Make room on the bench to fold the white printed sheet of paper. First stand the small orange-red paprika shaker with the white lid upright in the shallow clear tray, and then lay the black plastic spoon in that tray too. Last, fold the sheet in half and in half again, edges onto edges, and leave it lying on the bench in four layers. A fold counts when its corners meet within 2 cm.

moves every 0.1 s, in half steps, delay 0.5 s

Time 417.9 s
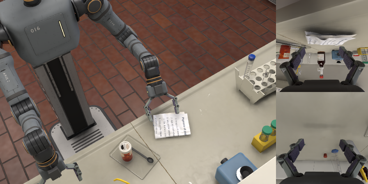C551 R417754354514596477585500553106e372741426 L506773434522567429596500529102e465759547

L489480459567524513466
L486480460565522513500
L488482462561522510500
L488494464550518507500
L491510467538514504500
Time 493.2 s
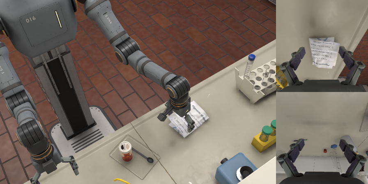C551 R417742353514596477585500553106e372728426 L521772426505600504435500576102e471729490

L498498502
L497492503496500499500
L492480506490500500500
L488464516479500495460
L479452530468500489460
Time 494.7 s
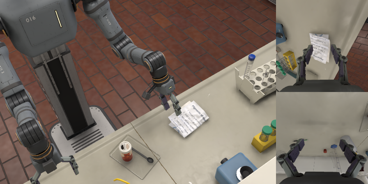C551 R417742354514596477585500553106e372728426 L513763438528591469441542569052e463747516

L498536502455500461500
L503532495466502470500
L504522491476502480500
L506512491
L509506488
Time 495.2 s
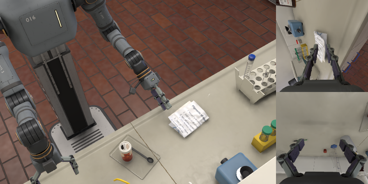C551 R417741354514596477585500553106e372728426 L507770446555554437464584541026e442751555

L514502485
L517502481
L517500479
L517500479
L517500479
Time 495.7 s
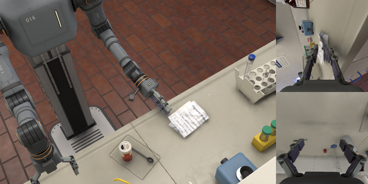C551 R417742353514596477585500553106e372728426 L508774444561534429478594526026e435751557

L519502480
L519500478
L517500479
L514498483
L508500490
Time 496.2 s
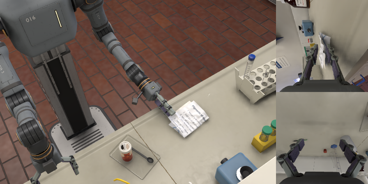C551 R417742354514596477585500553106e372728426 L513775440561534429478594526026e438752551

hold
hold
hold
L500500502500500500489
L500502500
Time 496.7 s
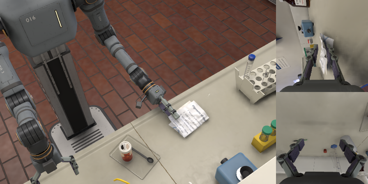C551 R417742353514596477585500553106e372728426 L516776435561534429478594526026e440753547

L502504498
hold
L500500498500500500483
hold
hold
L500498502
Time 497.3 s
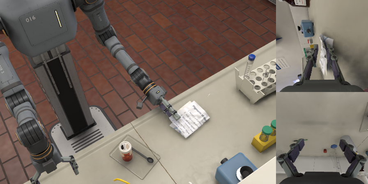C551 R417742354514596477585500553106e372728426 L517776435561534429478594526021e441753546

L502492502505500503500
L502486500514500511500
L503472497526500522500
L504464493538500533500
L504456491547500539500
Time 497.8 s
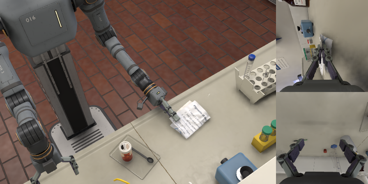C551 R417742354514596477585500553106e372728426 L517777434561535429477594526001e441753545

L504454493551500544500
L503458495555500547500
L503464495557500548500
L505472495557500548500
L503476495557500548500
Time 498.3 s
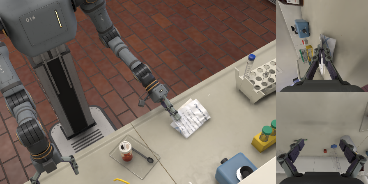C551 R417742354514596477585500553106e372728426 L518772434556553436466585540001e446753542

L503478497555500547500
L500478498550500544500
L500482500539500535500
L498486500528500523500
L498492502516500512500
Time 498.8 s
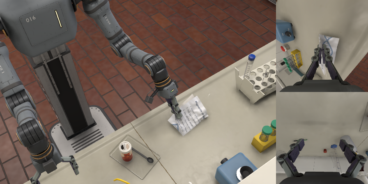C551 R417742354514596477585500553106e372728426 L519766432532588464443548567001e462748520

L498494502507500506500
L498496502503500503500
hold
hold
hold
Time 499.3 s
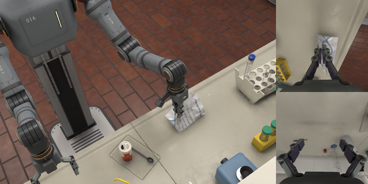C551 R417742353514596477585500553106e372728426 L520762431506600493435510576001e472735499

hold
hold
hold
hold
hold
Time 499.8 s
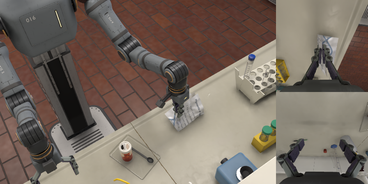C551 R417742354514596477585500553106e372728426 L520762431504600495435506576001e473733496

L502494498502500500500
L506490493503500503500
L514484485508500508500
L519484478515500514500
L522488474522500519500
L520494476526500520500
L517502477
L517510479505500503500
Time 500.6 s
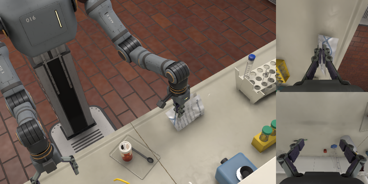C551 R417742354514596477585500553106e372728426 L521761430502600497435504576001e474730494

L517516479493500494500
L519520480486500489500
L516524483484500488500
L511526488486500489500
L505524495490500492500
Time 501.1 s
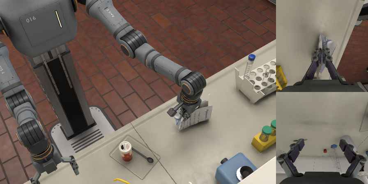C551 R417742353514596477585500553106e372728426 L526761424490599511436485575001e479712482

L502518498492500492500
L500510502
hold
L497500503
hold
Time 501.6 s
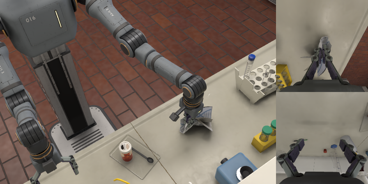C551 R417742354514596477585500553106e372728426 L529765420497600503435496576001e479711481

hold
hold
hold
hold
hold
L497490505498500500500
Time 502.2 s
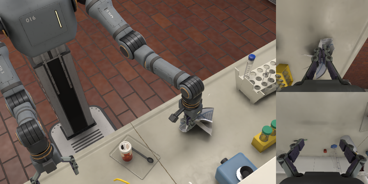C551 R417742354514596477585500553106e372728426 L530767420500600500435500576001e478715483

L494482509
L493468515495502497500
L492456519495506497500
L493450523495518495500
L496450526497532497500
L503458525498550498500
L505470522498560498500
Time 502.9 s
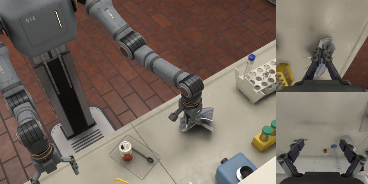C551 R417742353514596477585500553106e372728426 L529766420501600500435501576001e478716484

L509480516501570496500
L511490513501574496500
L512494511501578494500
L510496510501578494500
L510496508501578494500
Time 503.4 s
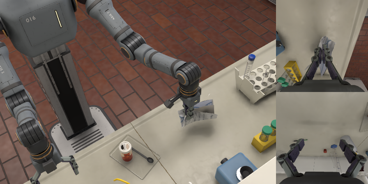C551 R417742354514596477585500553106e372728426 L529757425503600496452505588001e478721489

L510498508501576494500
L512498509501576494500
L512498509502576492500
L510498510502576492500
L510498510502574492500
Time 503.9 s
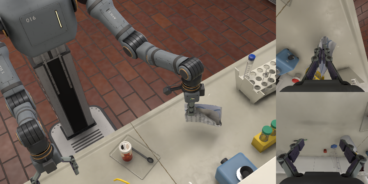C551 R417742353514596477585500553106e372728426 L531755427503600495505505600001e479722491

L510498510501574494500
L510498508501576494500
L510498508502578492500
L510496508502578492500
L510498510502576492500
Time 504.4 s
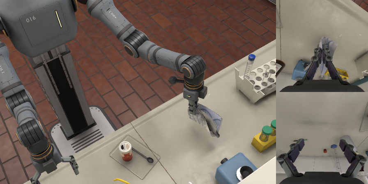C551 R417742354514596477585500553106e372728426 L534755429505600494557503582001e481721492

L510498510502576492500
L510498508502576490500
L512496509502578490500
L512496509504578491500
L512498511504578491500
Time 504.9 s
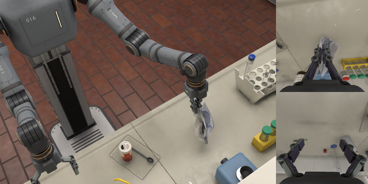C551 R417742354514596477585500553106e372728426 L537755430505600492594498534002e482721494

L510498508504576491500
L510498508502574490500
L510496508502574490500
L510496510502576490500
L510496510504574491500
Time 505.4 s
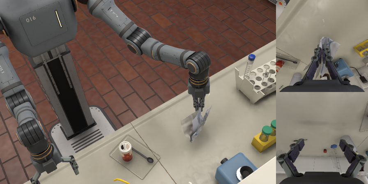C551 R417742354514596477585500553106e372728426 L540755432506599491598492484001e484721495

L508498508504568491500
L507498506504554493500
L503498505501540494500
L501496504501524496500
L499496504500512498500
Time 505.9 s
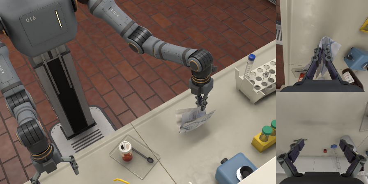C551 R417742354514596477585500553106e372728426 L543755433507599489575487435002e485721497

hold
hold
hold
L489502502498500500500
L479506501496500499500
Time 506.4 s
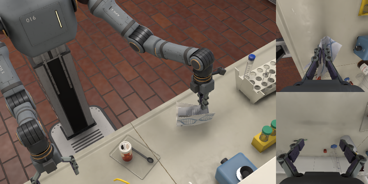C551 R417742354514596477585500553106e372728426 L544755434508599488549486414002e486721498

L463512502494500499500
L452518502491502496500
L450522505487500495500
L455526508481500492500
L468528513476500488500
L481528518472500486500
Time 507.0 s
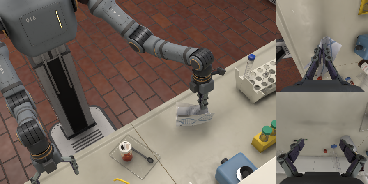C551 R417742354514596477585500553106e372728426 L543756434508599487548485414002e485724500

L491528523469502485500
L496526526469502485500
L500524529469500483500
L501522531469500483500
L503522531469500483500
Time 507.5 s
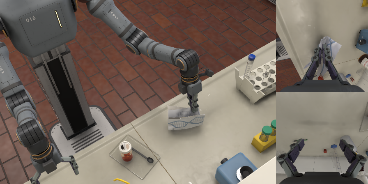C551 R417742354514596477585500553106e372728426 L535761435513597477547474416002e480733509

L503522531469500483500
L504522530469500483500
L506520528469500483500
L506520528469502483500
L506518526471502485500
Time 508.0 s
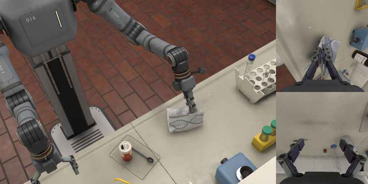C551 R417742354514596477585500553106e372728426 L534767440524587457542451424002e479740531

L506520526471500485500
L507520524472500486500
L507522522473500484500
L508520518475500484500
L505514513478500487500
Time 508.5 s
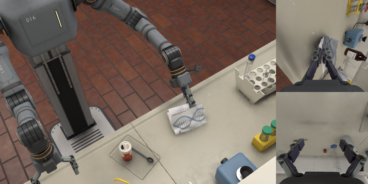C551 R417742354514596477585500553106e372728426 L536772447535570438534429439002e478735556

L504508511486500491500
L501504506491500494500
hold
hold
hold
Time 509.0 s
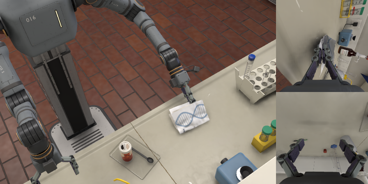C551 R417742354514596477585500553106e372728426 L538777451541554426526416453002e476733564

hold
hold
L495494503500500500511
hold
L494494507
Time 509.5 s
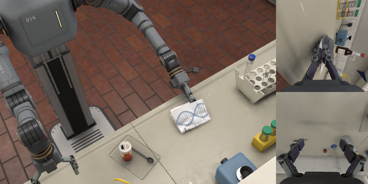C551 R417742354514596477585500553106e372728426 L539778452543547423523412459002e474734565

L492496510
L490496516
L487496520
L485496523
L482496525
L484496527
L482494525
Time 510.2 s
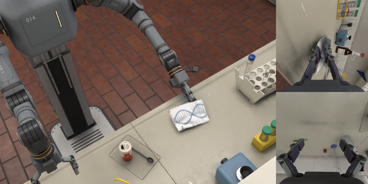C551 R417742354514596477585500553106e372728426 L538778453543547423523412459013e475733566

L479490522502500500500
L470488522505500503500
L465482521509500506500
L461476518513500507500
L466476513511500507500
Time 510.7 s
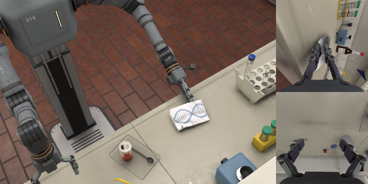C551 R417742354514596477585500553106e372728426 L536778458543547423523412459013e476728571

L471480510509500504500
L482488508505500503500
L488492506
hold
hold
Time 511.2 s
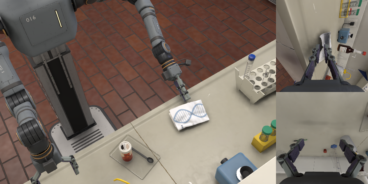C551 R417742354514596477585500553106e372728426 L529775462541553426526415453013e483715576

hold
hold
hold
L495496505
hold
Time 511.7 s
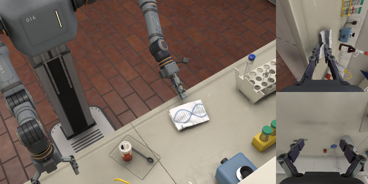C551 R417742354514596477585500553106e372728426 L527774462540556427527417451013e486710577

hold
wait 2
L496492501507506497532
L496486499516512493500
L495480497528524486500
L495476495539532480500
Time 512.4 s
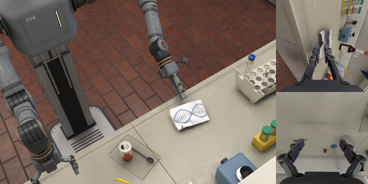C551 R417742354514596477585500553106e372728426 L527774463540556427527417451013e486709577

L495472493548538476500
L494470492550536478500
L494474492543520491500
L493480494532498505500
L495488495518474520500
L498494498510454529500
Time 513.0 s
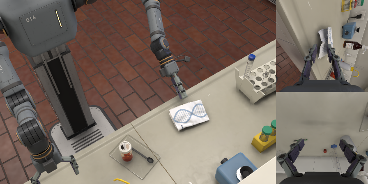C551 R417742354514596477585500553106e372728426 L527771461536564432513425435044e491703573

L500498498504440536500
L503498497502432537500
L505498497501430539500
L505498497501430539500
L502498498501430539500
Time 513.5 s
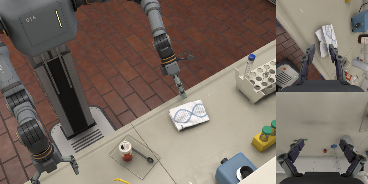C551 R417742354514596477585500553106e372728426 L526767460533579448507443418045e488716569

L502498498502430537500
L502498498502432537500
L502498498502434537500
L503498497502434537500
L501498496502432537500
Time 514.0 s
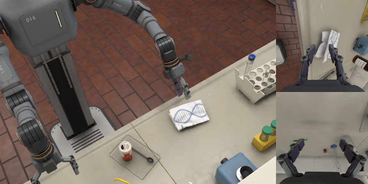C551 R417742354514596477585500553106e372728426 L528767459529589464557454432045e483732554

L501500496502432537500
L501502496505432534500
L501508494508434526500
L502514492512438519500
L502516492514450511500
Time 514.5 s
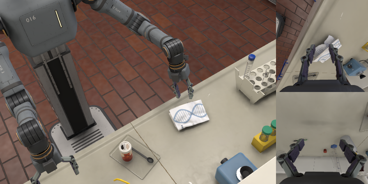C551 R417742354514596477585500553106e372728426 L529767458518596478592476470045e482736540

L501512494513464505500
L501506496510480502500
L498502500
L498500502
hold
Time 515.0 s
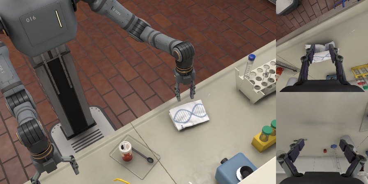C551 R417742354514596477585500553106e372728426 L529769457504599487598499518045e483736529

hold
hold
hold
hold
L498498500
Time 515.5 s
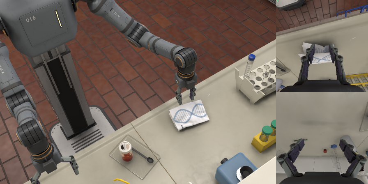C551 R417742354514596477585500553106e372728426 L530771456502600494594500534045e482736522

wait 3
L498504500502498500500
L498508498506500501500
L501516496510500502500
L499520496510500502506
L497522495508500502500
L496520499506500501510
L496520501
L496518501
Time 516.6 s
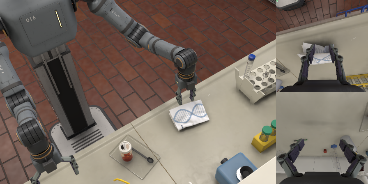C551 R417742354514596477585500553106e372728426 L530772455502600495594500534045e481737521

L498514502
L498510502
hold
L496502501
hold
